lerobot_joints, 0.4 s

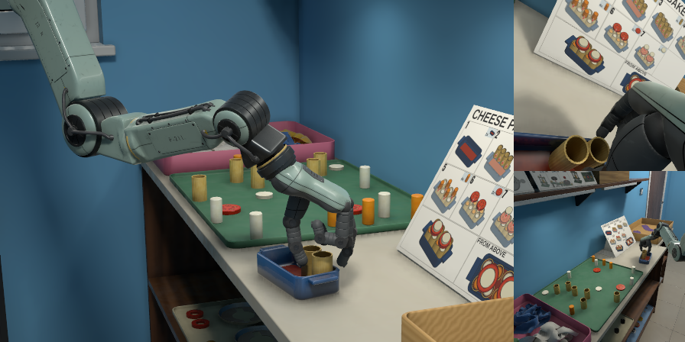R joints 81 21 83 21 -73 -36, 256 -593 60, 0 -1 -100, 69 -73 0, 28, tips 20 24 148, 20 88 150, 8 52 89, -13 48 79. Torso joints 755. Base. Camera -686 -1455 501, 66 71 -23, 73 -68 -2
{"j1.pos": 81.5, "j2.pos": 21.1, "j3.pos": 82.8, "j4.pos": 21.0, "j5.pos": -73.0, "j6.pos": -35.7, "grip.pos": 24, "thumb_x.pos": 19.5, "thumb_y.pos": 23.5, "thumb_z.pos": 148.3, "index_x.pos": 19.8, "index_y.pos": 88.4, "index_z.pos": 150.2, "middle_x.pos": 7.9, "middle_y.pos": 52.2, "middle_z.pos": 88.9, "ring_x.pos": -13.3, "ring_y.pos": 48.5, "ring_z.pos": 79.3, "t1.pos": 755.0, "forward.pos": 0.0, "left.pos": 0.0, "turn_left.pos": 0.0}

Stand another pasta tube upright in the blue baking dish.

{"j1.pos": 81.6, "j2.pos": 21.6, "j3.pos": 86.0, "j4.pos": 20.7, "j5.pos": -76.6, "j6.pos": -34.4, "grip.pos": 24, "thumb_x.pos": 19.7, "thumb_y.pos": 23.6, "thumb_z.pos": 148.3, "index_x.pos": 19.7, "index_y.pos": 87.7, "index_z.pos": 150.1, "middle_x.pos": 7.9, "middle_y.pos": 52.5, "middle_z.pos": 88.5, "ring_x.pos": -13.3, "ring_y.pos": 48.5, "ring_z.pos": 79.5, "t1.pos": 755.0, "forward.pos": 0.0, "left.pos": 0.0, "turn_left.pos": 0.0}
